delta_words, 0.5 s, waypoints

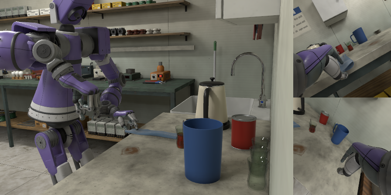R -185 210 789, 0 100 0, 97 0 -22, 11, tips 15 28 124, 15 65 125, 7 43 74, -10 40 66. L -81 410 1247, 47 76 -45, -66 64 39, 20, tips 15 -22 125, 15 -70 126, 6 -44 74, -10 -40 66. Camera 415, -1 20 98, 100 4 0

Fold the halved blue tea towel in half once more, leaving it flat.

Rt500500500i499500500m500500500r500500500 L left 7 up 5 away 3 close 16t500489500i501514500m500500500r500500501
